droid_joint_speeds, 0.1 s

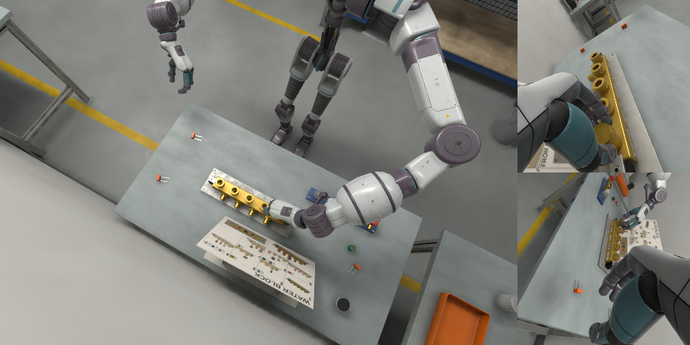R joints -2 64 13 123 86 -62 -68, 524 -398 205, 49 -9 -86, 18 98 0, 48, tips 22 24 153, 30 92 155, 6 92 154. L joints 91 51 -103 82 121 -47 -60, 718 247 96, 0 0 -100, -26 97 0, 29, tips 22 -33 153, 35 -81 154, 9 -83 154. Torso joints 560. Camera 925 260 1219, -26 -15 -95, -56 83 2

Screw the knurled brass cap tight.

[-0.01, -0.01, -0.05, -0.02, -0.02, 0.00, -0.01, 0.60, 0.000, 0.000, 0.000, 0.000, 0.000, 0.000, 0.000, 0.000, 0.000, -0.11, -0.46, 0.13, -0.77, 0.35, -1.28, -1.73, 0.88, 0.000, 0.000, 0.000, 0.000, 0.000, 0.000, 0.000, 0.000, 0.000, 0.011]
